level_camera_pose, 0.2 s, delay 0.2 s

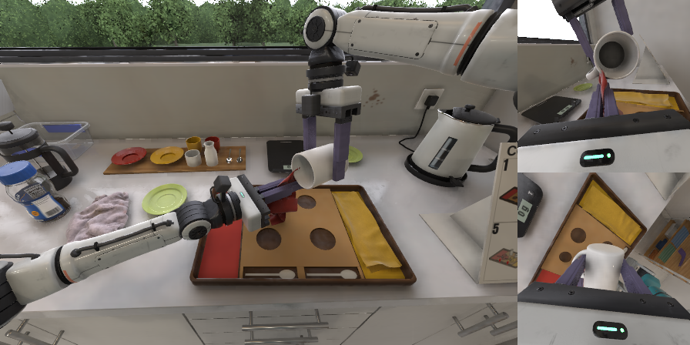R 145 277 358, 11 96 -25, 44 -28 -85, 76. L 99 334 374, 89 1 46, 46 0 -89, 4. Base. Head -3 39. Camera 465, 0 63 78, 100 0 0
R536569340511596475544472415076 L525583344589501546546500411004 B500500500 E500500

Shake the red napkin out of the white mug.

R537568340510596475544473414037 L524586343589502546546500411002
